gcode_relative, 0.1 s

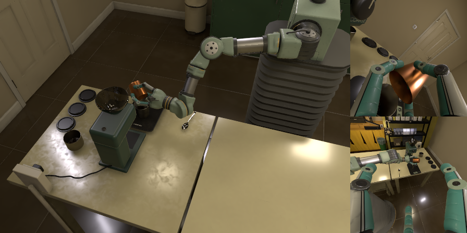R 415 -47 577, 29 82 -50, 79 -50 -36, 142, tips 0 -82 147, 71 41 147, -71 41 147. L 702 462 183, 99 -11 3, -6 -27 96, 55, tips 0 21 147, 19 -10 147, -56 -32 147. Camera 199 1299 1111, 23 -61 -76, -95 -32 -3

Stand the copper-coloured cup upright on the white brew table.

T2 G91 G1 X-6.4 Y3.6 Z1.0 A4.1 B3.0 C1.6 S40.6
